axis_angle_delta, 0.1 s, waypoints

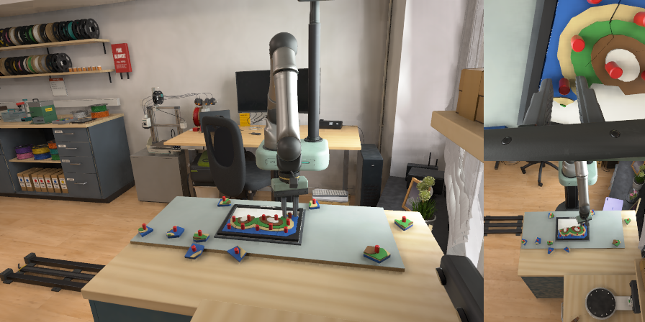R 508 84 46, 0 0 -100, 32 -95 0, 24. Base. Camera 1441 170 544, -92 -24 -31, -23 97 -6

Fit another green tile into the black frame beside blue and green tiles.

position: 0.0 0.0 1.0; rotation: -0.94 -0.24 -0.25 0.1
base: 0.0 0.0 0.0
